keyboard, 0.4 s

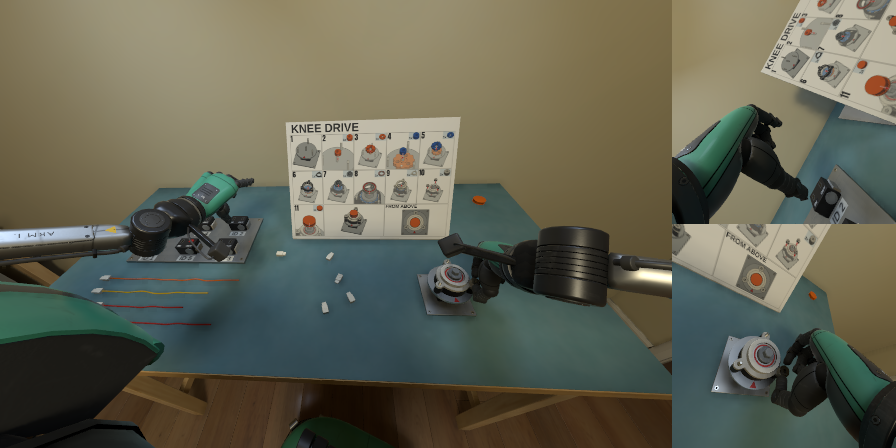R 248 386 234, 1 100 -2, 37 1 93, 8, tips 18 30 107, 18 64 108, 7 44 74, -10 41 66, -21 39 60. L -253 319 450, -6 70 71, -51 59 -63, 69, tips 15 12 123, 15 -101 125, 7 -43 75, -10 -40 66, -21 -39 60. Base. Head 22 36. Camera 451, -3 68 74, 100 5 0

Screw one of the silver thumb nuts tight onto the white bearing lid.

R> r1 w1 q12 x2 thumb 0 -3 1 index 1 -7 0
